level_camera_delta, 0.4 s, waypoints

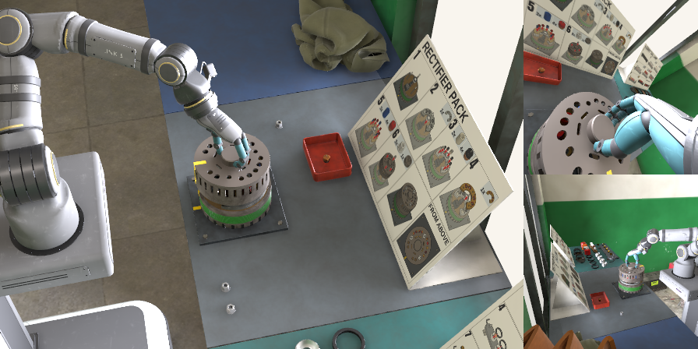R -84 1122 1001, 0 100 0, 79 0 -61, 34, tips 11 15 105, 21 63 106, 5 60 105. Base. Camera 1279, -2 76 65, 100 2 0

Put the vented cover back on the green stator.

R500504500500500500485t504535488i497479494m500487496
